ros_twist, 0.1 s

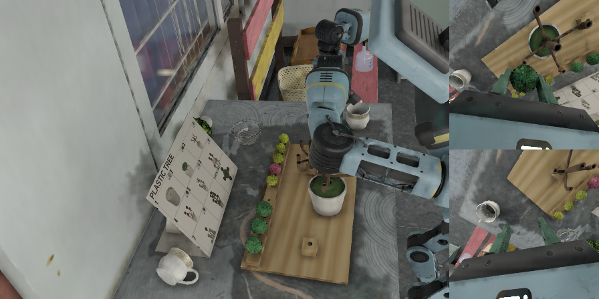R 449 -327 271, 0 0 -100, 61 79 0, 56. L 419 -76 289, -1 0 -100, 71 70 0, 50. Base. Camera 315 1057 1164, 30 -71 -63, -95 -27 -14

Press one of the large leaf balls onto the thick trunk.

right_twist: {linear: {x: 0.000, y: 0.000, z: 0.000}, angular: {x: 0.00, y: 0.00, z: 0.00}}
right_gripper: {position: 0.056}
left_twist: {linear: {x: -0.001, y: 0.000, z: -0.035}, angular: {x: 0.00, y: 0.00, z: 0.00}}
left_gripper: {position: 0.039}
cmd_vel: {linear: {x: 0.000, y: 0.000}, angular: {z: 0.00}}
